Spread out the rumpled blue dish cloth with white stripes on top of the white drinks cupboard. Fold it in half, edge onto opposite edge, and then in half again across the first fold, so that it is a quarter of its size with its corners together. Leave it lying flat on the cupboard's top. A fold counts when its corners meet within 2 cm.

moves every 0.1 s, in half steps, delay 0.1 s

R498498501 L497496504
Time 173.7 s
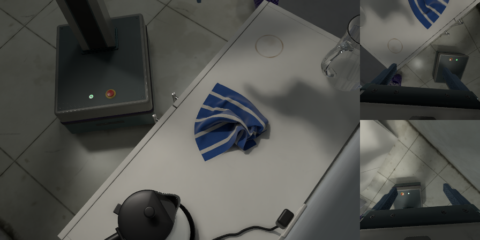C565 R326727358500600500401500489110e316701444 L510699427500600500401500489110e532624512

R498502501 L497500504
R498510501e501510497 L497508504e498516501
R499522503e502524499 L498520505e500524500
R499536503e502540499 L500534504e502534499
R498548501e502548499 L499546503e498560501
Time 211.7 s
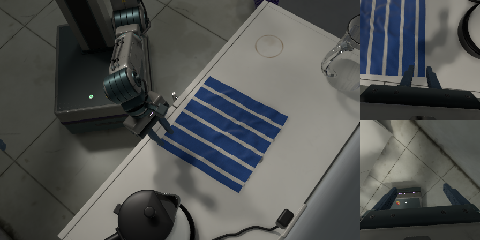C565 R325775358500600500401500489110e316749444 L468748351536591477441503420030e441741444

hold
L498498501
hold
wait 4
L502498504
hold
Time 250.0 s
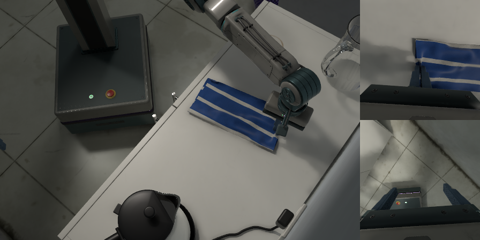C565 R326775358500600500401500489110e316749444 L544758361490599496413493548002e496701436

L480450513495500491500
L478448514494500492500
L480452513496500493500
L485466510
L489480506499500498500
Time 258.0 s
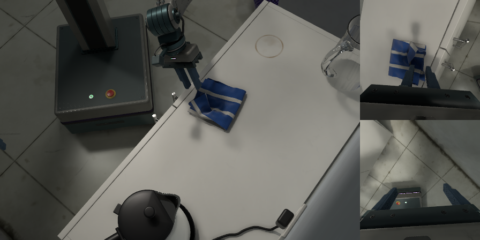C565 R326775358500600500401500489110e316749443 L488750391530586458417545532026e482746493

hold
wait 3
R498494501 L499494503
R498484501e499484498 L498484501e498486501
R498468501e499468498 L498466501e498470501
R499448503e501452497 L498448501e499454498
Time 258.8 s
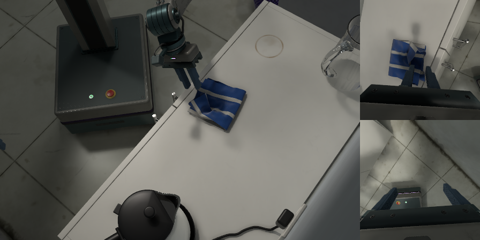C565 R326774358500600500401500489110e316748443 L488749391530585458417545532026e482745493

R499436503e500446496 L499434503e502446495
R499434503e500444496 L499432503e503444494
R500436500e500444496 L499434503e502444495
R498442501e501446497 L498442501e499448498
R498446501e499446498 L498446501e497450499
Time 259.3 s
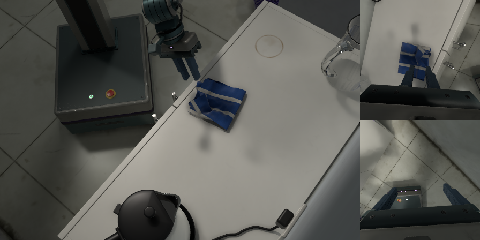C565 R326762358500600500401500489110e316738443 L488736391530585458417545532026e482734492

R499446503e499446498 L498446501e497448499
R499446503e500446500 L499446503e497448499
R499446503e500446500 L499446503e497448499
R498454501e500448500 L499454503e495450503
R498468501e499458503 L498468501e493462504
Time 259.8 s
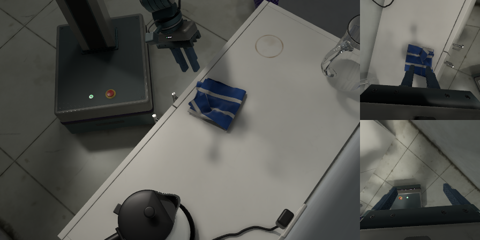C565 R326750358500600500401500489110e316726443 L488725391530585458417545532026e482723493

hold
hold
L498496501
hold
hold
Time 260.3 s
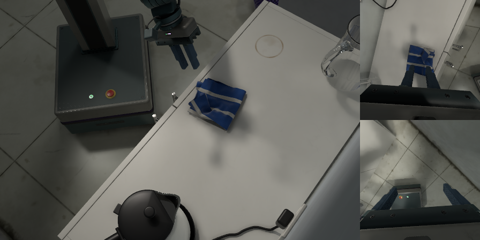C565 R326748358500600500401500489110e316721444 L488723391530586458417545532026e482718493

hold
L502510508502476508500
L505524513503454519500
L507536517507434526500
L509538518508428528500
L507538519509428529500
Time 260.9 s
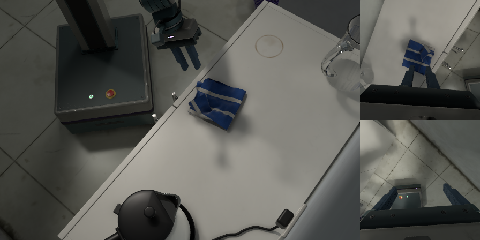C565 R326748358500600500401500489110e316721443 L489726392531589465409538515026e480719491

L506538520508428528500
L505536518508428528500
L505538518508428528500
L503538519509428529500
L502536517507428530500
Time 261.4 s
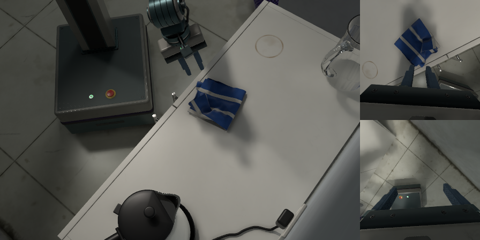C565 R326748358500600500401500489110e316721443 L490735396524596486408518466026e479719486

L501536515506428529500
L501536515508428528500
L502542512506436524500
L500546509501448520500
L498550505498460514500
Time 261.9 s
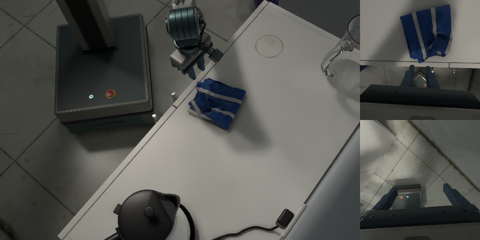C565 R326748358500600500401500489110e316721444 L491744399507600500435505424026e483716485

L500546504496472509500
L499530503498484505500
L499514503498492501500
hold
hold
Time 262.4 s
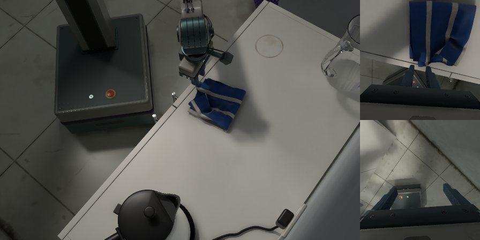C565 R326748358500600500401500489110e316721443 L491753399500600500451500413026e483716487

L498496501
hold
L498502501
L500510500498502501500
L500520500
L500524500496500502500
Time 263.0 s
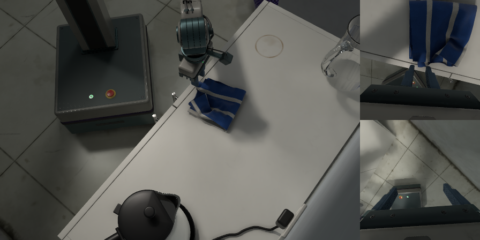C565 R326748358500600500401500489110e316721443 L491754399500600500452500412026e483717488

L499526503
L499524503496500502500
L499518503
hold
L498502501
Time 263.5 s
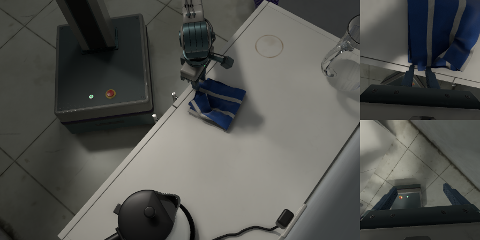C565 R326748358500600500401500489110e316721443 L491759399499600497451497413026e482717490

L498502501500500500503
hold
L498500501500500500503
hold
L498500501500500500497
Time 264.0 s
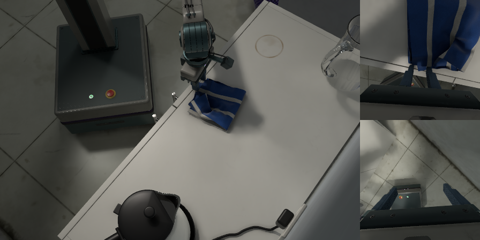C565 R325748358500600500401500489110e316721443 L491759399499600497451497413029e482717490

hold
hold
hold
L499500503503500501474
hold
hold
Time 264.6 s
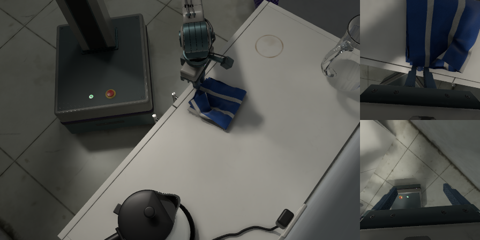C565 R325748358500600500401500489110e316721443 L491759399499600497451497413005e482717490

L499502503500500500500
hold
hold
hold
hold
hold
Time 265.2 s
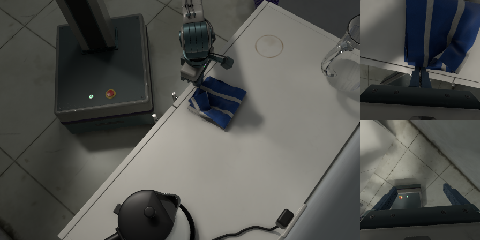C565 R325748358500600500401500489110e316721443 L491759399499600497451497413002e482717490

hold
L501492502498500501500
L504474500494500501500
L508454498488500502500
L510440497485500501500
L512436496482500500500
L515434494480502501500
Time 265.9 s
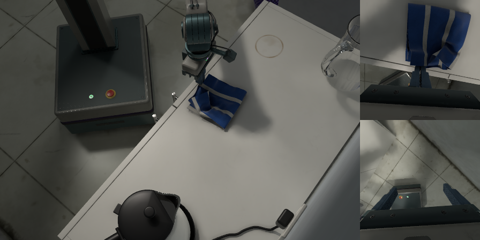C565 R326748358500600500401500489110e316721443 L493752398498600491451491413002e487715492

L520434490480502501500
L526434484479502502500
L531436482479500502500
L535438480479502502500
L536444479481502503500
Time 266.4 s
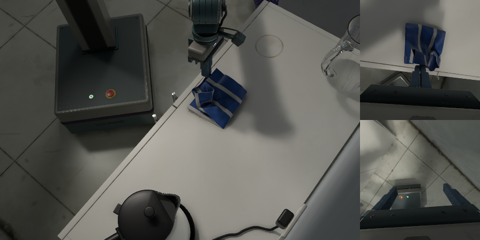C565 R326748358500600500401500489110e316721443 L498739395497597476451478416002e498706497

L538448478483502502500
L536454479486502503500
L535460480488500502500
L526470484489500501500
hold
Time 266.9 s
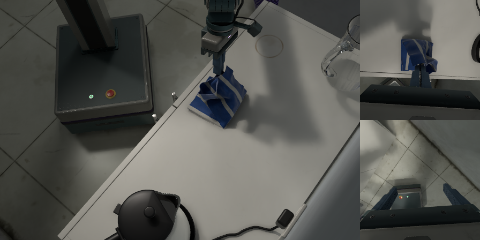C565 R326748358500600500401500489110e316721443 L506730390495594466450468419002e508697498

L504490498
hold
hold
hold
hold
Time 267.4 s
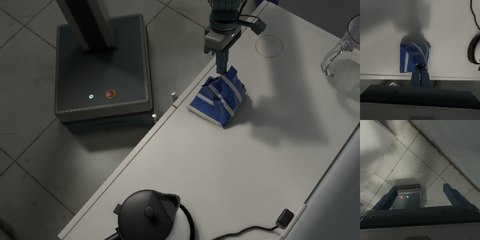C565 R326748358500600500401500489110e316721443 L507729390495593464450466420002e510695499

hold
L494514497500506500500
L488530490500510500500
L479542491498512501500
L471542492496508502500
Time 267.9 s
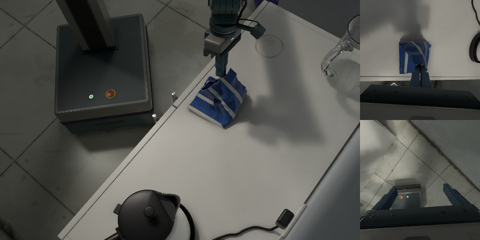C565 R326748358500600500401500489110e316721443 L506733388493593464447466422002e507698497

L467540501493504504500
L467538510491502505500
L473536521489502508500
L477534525488502511500
L482532530487502514500
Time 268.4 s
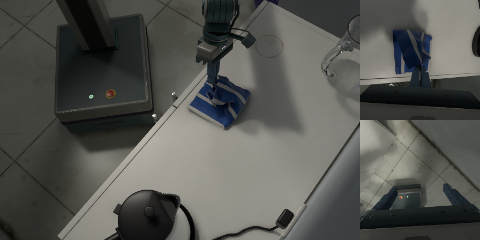C565 R326748358500600500401500489110e316721443 L501741390489591459447460425002e504702501

L484530531487502514500
L487528532489502513500
L489528531489502510500
L492528529493502508500
L495526525492502506500
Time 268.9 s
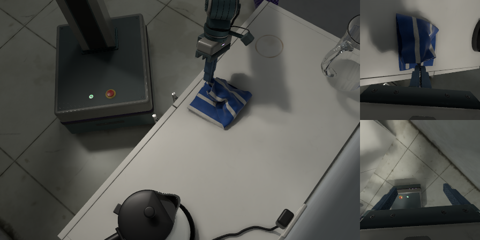C565 R326748358500600500401500489110e316721443 L498748396480586452450449430002e506698512

L497526524494502505500
L495526525494500505500
L496524527494500505500
L497522524
L498514517496500502500
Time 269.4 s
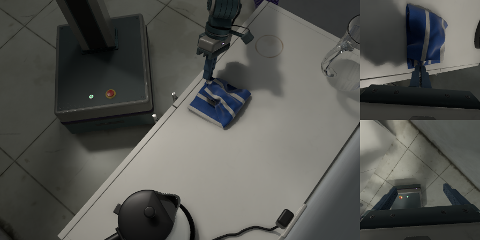C565 R326748358500600500401500489110e316721443 L497754401476582449451444433002e507696518

L498506510
L499500503498500501500
hold
hold
hold
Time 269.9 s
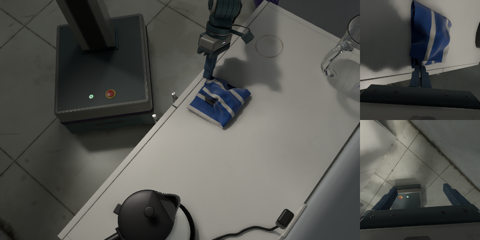C565 R326748358500600500401500489110e316721443 L498756402476582448452443433002e507696520

hold
L496494502500500500518
L496492502
hold
L499492503
L500484509502500495500
L504472516505500488500
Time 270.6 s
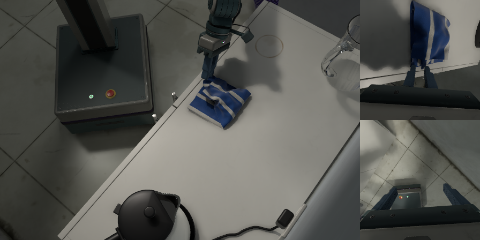C565 R326748358500600500401500489110e316721443 L497755402476582448452443433020e507695520

L501460515510498481500
L497456508516496474500
L488452490520494465500
L483452473525492458500
L479458455531488455500
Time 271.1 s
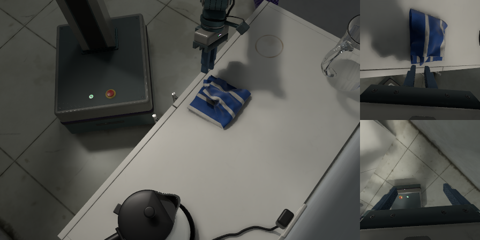C565 R326748358500600500401500489110e316721443 L498748404489588454446456429020e509694519

L478468444533486456500
L476480436535484459500
L475488434534484462500
L476494440532486465500
R499498503 L477496451526488473500
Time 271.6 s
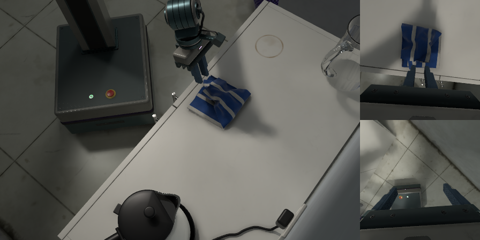C565 R326748358500600500401500489110e316721443 L494743392520595476445491417020e483717492

L484496470518494482500
L491496487
hold
hold
hold
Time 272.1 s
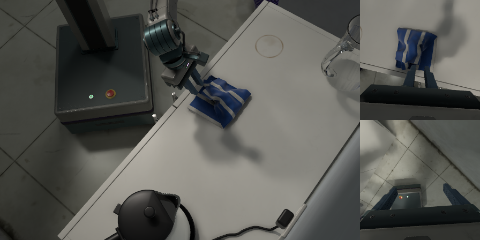C565 R326748358500600500401500489110e316721444 L491742386533594489449508414020e467722477

hold
R498498501 L497484508508520489494
L498468517515540476500
L497456524522556468500
L497454524524560465500
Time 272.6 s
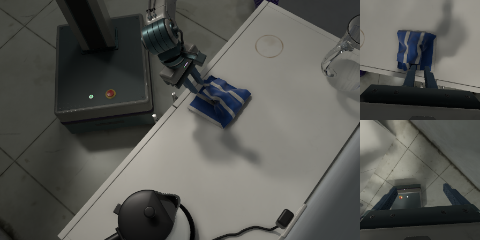C565 R326748358500600500401500489110e316721444 L491741386537592489442514420020e465723477

L497454524526562464500
L499456523524562463500
L499460521517558459500
L505462518507554453500
L506468515497548447500
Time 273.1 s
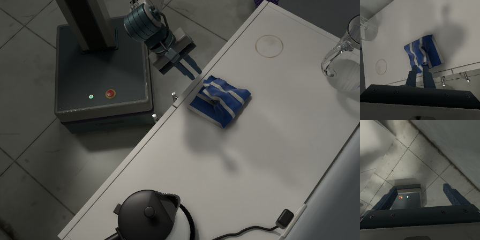C565 R326748358500600500401500489110e316721444 L491732391554582483421543457014e459726482

L507468514488546443500
L505470513485546440500
L504472512482546439500
L504472512482546439500
L501474511482544444500
